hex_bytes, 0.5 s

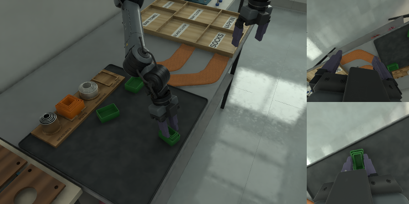R 62 687 547, 24 94 -24, -71 0 -71, 35. L 344 473 797, 0 100 0, -92 0 -39, 94. Base. Camera 744, 0 71 71, 100 0 0

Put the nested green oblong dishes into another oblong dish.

7F4807848800800800B5A800800800800800800000800800800
